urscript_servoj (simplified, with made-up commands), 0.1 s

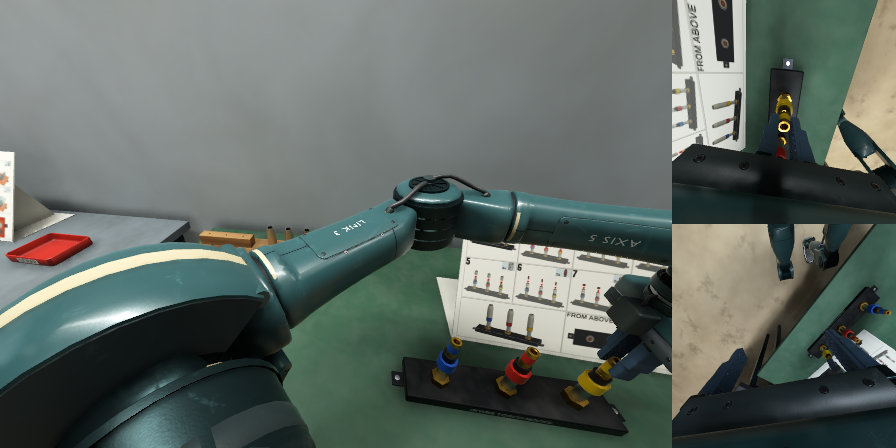R joints 114 48 -68 119 -53 115 -98, 300 -185 341, 0 0 -100, 0 100 0, 110. L joints 93 -1 -88 63 -89 93 8, 511 -57 143, 1 0 -100, -83 -56 -1, 15. Torso joints 379. Base. Head 50 32. Camera 87 69 489, 55 65 -53, 77 -64 0
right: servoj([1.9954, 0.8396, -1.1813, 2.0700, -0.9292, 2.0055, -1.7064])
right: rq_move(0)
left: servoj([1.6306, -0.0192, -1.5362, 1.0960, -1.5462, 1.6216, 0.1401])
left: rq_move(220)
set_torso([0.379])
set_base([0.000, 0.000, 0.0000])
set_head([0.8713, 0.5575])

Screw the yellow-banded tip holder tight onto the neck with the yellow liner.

right: servoj([1.9951, 0.8393, -1.1816, 2.0688, -0.9298, 2.0059, -1.7072])
left: servoj([1.6290, -0.0251, -1.5370, 1.0844, -1.5500, 1.6245, -0.3632])
left: rq_move(239)
set_base([0.000, 0.000, -0.0004])
